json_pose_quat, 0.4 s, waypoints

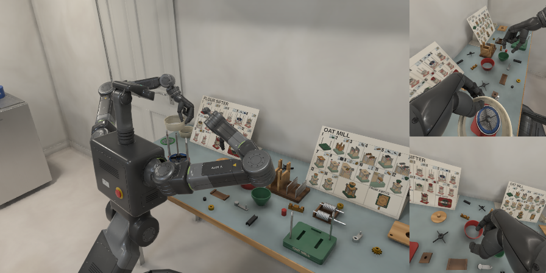R 417 -164 261, 9 33 -94, 97 -26 0, 18, tips 15 24 124, 15 70 126, 6 43 74, -10 40 66, -21 39 59. L 422 121 302, -44 -23 -87, -75 63 20, 0, tips 15 -37 124, 25 -52 126, 6 -52 123, -10 -42 56, -22 -42 51. Base. Camera -560 -1044 991, 61 64 -46, 70 -71 -6
{"right": {"position": [0.417, -0.164, 0.261], "rotation": [0.105, -0.782, -0.599, -0.137], "gripper": 0.018, "thumb": [0.015, 0.024, 0.124], "index": [0.015, 0.070, 0.126], "middle": [0.006, 0.043, 0.074], "ring": [-0.010, 0.040, 0.066], "little": [-0.021, 0.039, 0.059]}, "left": {"position": [0.422, 0.121, 0.302], "rotation": [0.256, 0.428, -0.866, 0.008], "gripper": 0.000, "thumb": [0.015, -0.037, 0.124], "index": [0.025, -0.052, 0.126], "middle": [0.006, -0.052, 0.123], "ring": [-0.010, -0.042, 0.056], "little": [-0.022, -0.042, 0.051]}, "base": [0.000, 0.000, 0.000]}

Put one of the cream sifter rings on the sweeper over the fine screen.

{"right": {"position": [0.417, -0.164, 0.262], "index": [0.015, 0.069, 0.125], "middle": [0.006, 0.044, 0.074], "ring": [-0.010, 0.041, 0.065]}, "left": {"position": [0.406, 0.103, 0.279], "rotation": [0.258, 0.428, -0.866, 0.008], "thumb": [0.020, -0.051, 0.119], "index": [0.022, -0.045, 0.123], "middle": [0.005, -0.047, 0.121], "ring": [-0.011, -0.043, 0.056], "little": [-0.021, -0.042, 0.051]}}
